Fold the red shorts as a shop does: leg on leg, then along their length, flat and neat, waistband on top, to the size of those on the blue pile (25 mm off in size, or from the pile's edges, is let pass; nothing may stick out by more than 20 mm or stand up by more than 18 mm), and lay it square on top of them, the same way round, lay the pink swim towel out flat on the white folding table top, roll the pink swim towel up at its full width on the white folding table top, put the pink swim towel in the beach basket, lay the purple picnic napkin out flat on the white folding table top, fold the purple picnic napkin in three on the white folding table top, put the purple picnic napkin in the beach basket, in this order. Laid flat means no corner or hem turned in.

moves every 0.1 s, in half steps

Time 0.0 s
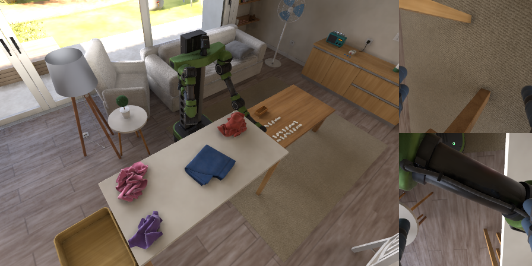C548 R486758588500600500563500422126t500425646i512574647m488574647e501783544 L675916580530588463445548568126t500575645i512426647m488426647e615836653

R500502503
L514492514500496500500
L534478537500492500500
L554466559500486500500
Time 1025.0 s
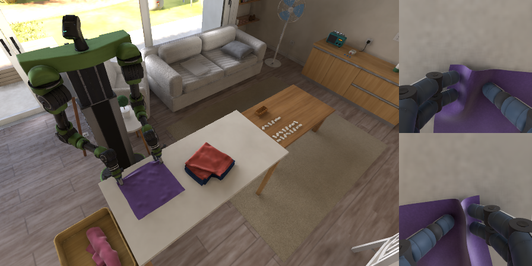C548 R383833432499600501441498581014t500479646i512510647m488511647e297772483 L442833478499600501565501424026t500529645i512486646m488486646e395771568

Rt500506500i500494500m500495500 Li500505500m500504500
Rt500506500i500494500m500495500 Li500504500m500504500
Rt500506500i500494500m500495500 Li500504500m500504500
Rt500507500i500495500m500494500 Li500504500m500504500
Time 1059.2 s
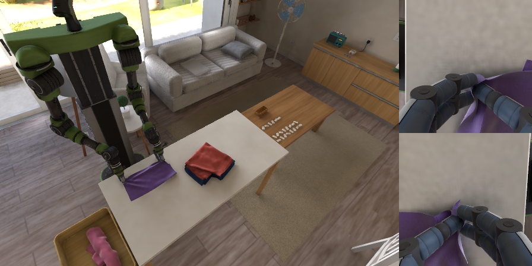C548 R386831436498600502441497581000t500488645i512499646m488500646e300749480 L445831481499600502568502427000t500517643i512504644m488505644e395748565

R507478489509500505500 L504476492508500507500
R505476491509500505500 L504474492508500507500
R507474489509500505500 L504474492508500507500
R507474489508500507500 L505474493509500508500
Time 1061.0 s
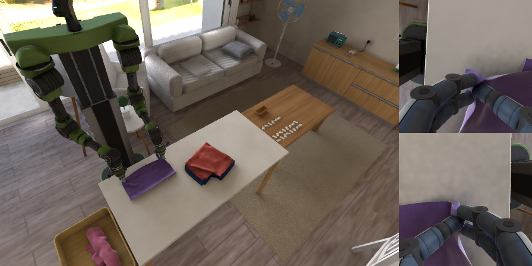C548 R387826435488598517443479579000t500488645i512499646m488500646e309751478 L446825481486598515567521428000t500517643i512504644m488505644e398750557

R505516491498500497500 L507516492498500497500
R505516491 L505516491498500497500
R505518491498500497500 L505516491498500497500
R505518491495500497500 L505518491496500495500
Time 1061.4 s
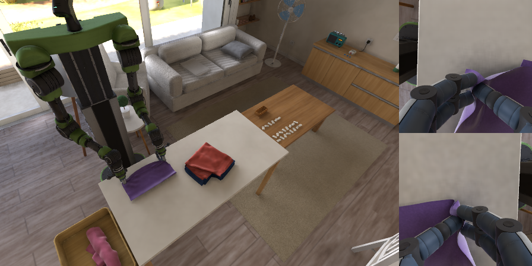C548 R388828434489598516442481579000t500488645i512499646m488500646e310751477 L447827480487598514567519428000t500517643i512504644m488505644e398750556

R505518491491500495500 L507518489494500492500
R507518489487500490500 L507518489489500489500
R504520489486500488500 L507518489486500486500
R505520491484500487500 L504518489484500487500
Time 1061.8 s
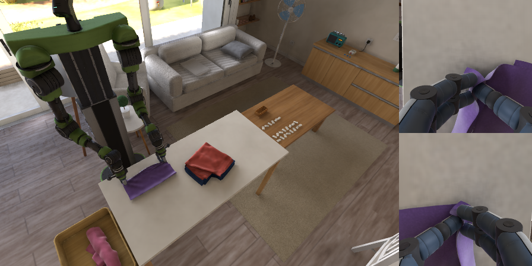C548 R390831432494599509442489580000t500488645i512499646m488500646e309751478 L448830478493599508568510427000t500517643i512505644m488505644e398750557

R504512492488500491500 L502514493489500489500
R503506495 L501508494
hold
hold
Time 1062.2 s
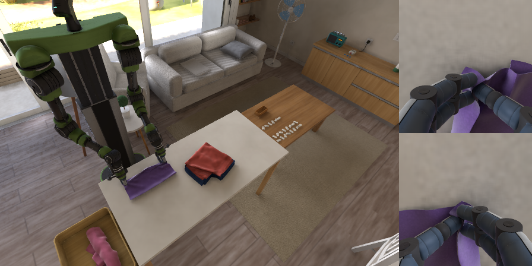C548 R390832431497600505441494581000t500488645i512499646m488500646e307750478 L449832478497600504568505427000t500517643i512505644m488505644e397749559

hold
R499504498 L499506498
R499506498 L499510498
R499508498 L499514498
R499508498 L499514498
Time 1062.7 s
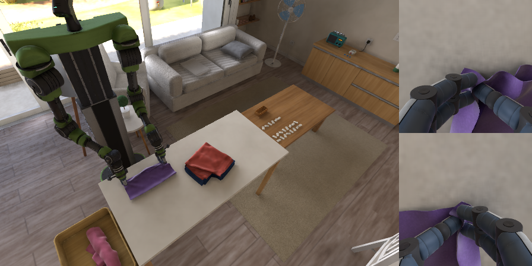C548 R390833431497600505441494581000t500488645i512499646m488500646e307750478 L448833478497600504568505427000t500517643i512505644m488505644e397749559

L499512498
hold
L499506498501500502500t500491497
hold
hold
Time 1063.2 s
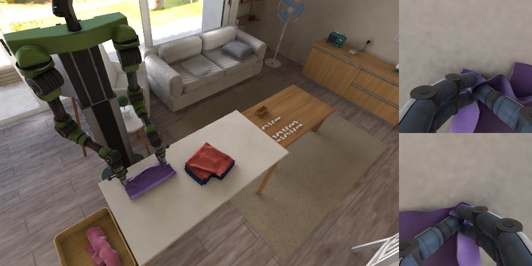C548 R390833431497600504441495581000t500488645i512499646m488500646e307750478 L448833478497600504568505427000t500517643i512504644m488505644e397749559

hold
Lt500504502i500495500m500495500
hold
Li500495500
Li500495500m500495500
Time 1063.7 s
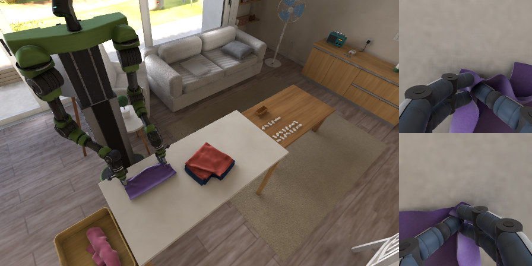C548 R390833431497600504441495581000t500488645i512499646m488500646e307750478 L448833478497600503568505427000t500517643i512500644m488501644e397749559

Li500495500m500495500
Li500495500m500495500
Li500495500m500494501
Li500494500m500494501
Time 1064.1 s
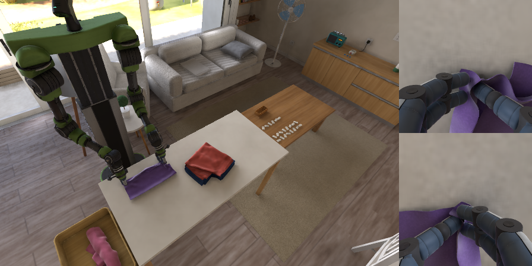C548 R390833431497600504441495581000t500488645i512499646m488500646e307750478 L448833478497600503568505427005t500517644i512495644m488495644e397749559

Li500494501m500493501
Li500493501m500493501
Li500493501m500493501
Li500493501m500492501
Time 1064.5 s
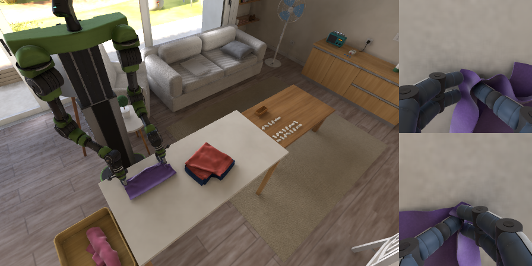C548 R390833431497600504441495581000t500488645i512499646m488500646e307750478 L448833478497600503568505427013t500517644i512488645m488487645e397749559

Li500492501m500492501
Li500492501m500492501
Rt500498501i500505500m500505500 Li500492501m500492501
Li500492501m500492501
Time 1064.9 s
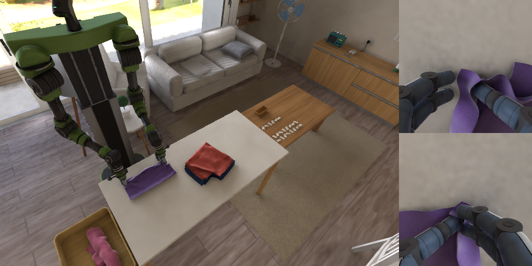C548 R390833431497600504441495581000t500488645i512499646m488500646e307750478 L448833478497600503568505427020t500517644i512480646m488480646e397749559

Li500492501m500492501
Ri500505500m500505500 Li500492500m500492500
Ri500505500m500505500 Li500493500m500493500
Rm500505500 Li500495500
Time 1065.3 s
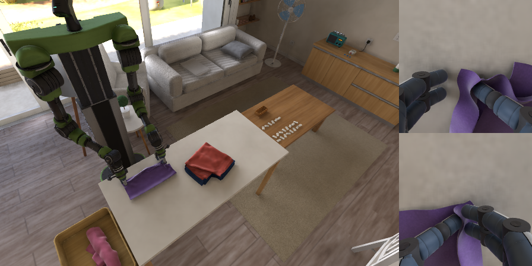C548 R390833431497600504441495581001t500488645i512505646m488506646e307750478 L448833478497600503568505427030t500517644i512470647m488470647e397749559

Ri500505499m500505499
Ri500505499m500505499
Rm500505500
Ri500506501m500507501
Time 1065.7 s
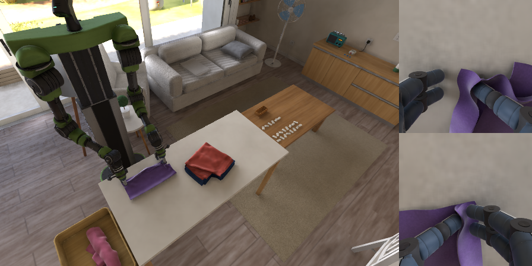C548 R390833431497600504441495581006t500488645i512510645m488512645e307750478 L448833478497600504568505427033t500517644i512468647m488467647e397749559

Ri500507501m500508501
Ri500507501m500507501
Ri500507501m500508501
Ri500508501m500508501
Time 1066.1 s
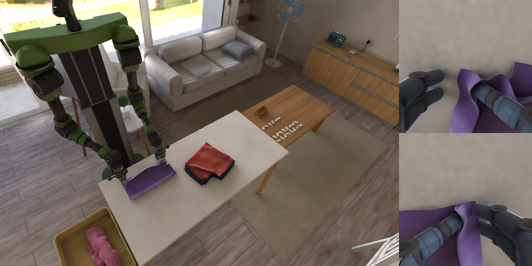C548 R390833431497600504441495581014t500488645i512517646m488520646e307750478 L448833478497600504568505427033t500517644i512468647m488467647e397749559

R500504497i500508501m500508501 L500504497
R501496494i500508500m500507500 L501492494
R504484492i500507500m500507500 L504480492t500503502
R505474491i500507500m500507500 L504470489
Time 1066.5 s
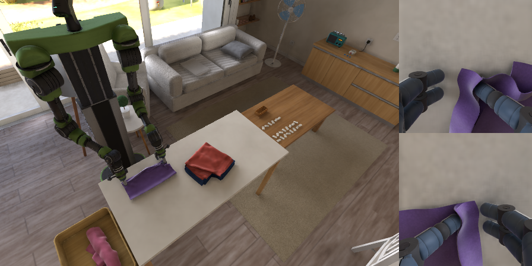C548 R390832431497600505441494581023t500487646i512526646m488528647e307751478 L449832477497600504568505427035t500520645i512468647m488467647e397749559

R505468491i500508500m500506500 L505464491
R504468492 L504464492
R501472494 L502468493
R501480494i500502500 L501478494
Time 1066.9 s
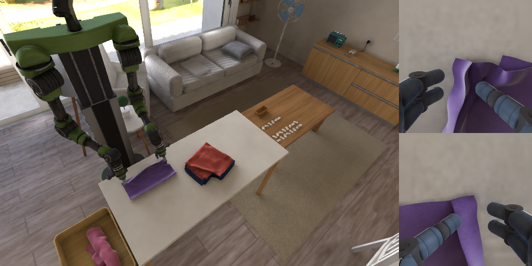C548 R391827430497600505441494581030t500486646i512533647m488534647e307750478 L449827476497600504568505427036t500521646i512468647m488467647e397749559

hold
hold
hold
hold
R503502495496500495500t500482500i500497500m500497500 L502500493498500497500t500515500i500498500m500499500
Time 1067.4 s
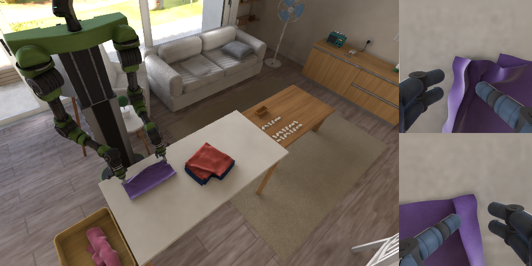C548 R391825430497600505441494581031t500486646i512534646m488534647e307750478 L450825476497600504568505427036t500521646i512468647m488467647e397749559

R508500491492500493500t500473500i500506500m500506500 L506500488492500493500t500523500i500490500m500490500
R511500489489500493500t500473499i500509500m500509500 L509500485490500490500t500521500i500490500
R513500487488500491500t500483499 L509500483490500490500
R514500486488500491500i500506500 L509502483490500490500i500496500
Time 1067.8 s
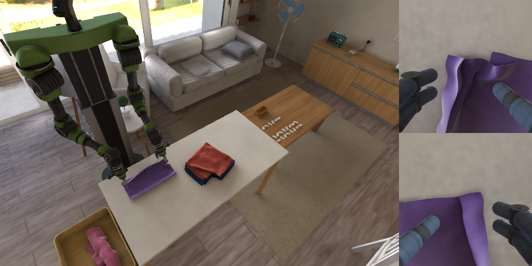C548 R393825428500600500441500581064t500459646i512540647m488540647e307750478 L451825474501600500568499427066t500542646i512459647m488459647e397749560

R514502486488500491500 L509502483490500490500
R514500486488500491500 L508502484489500489500m500499500
R513500487488500491500 L508502484489500489500
R513500487487500490500 L508502484489500489500
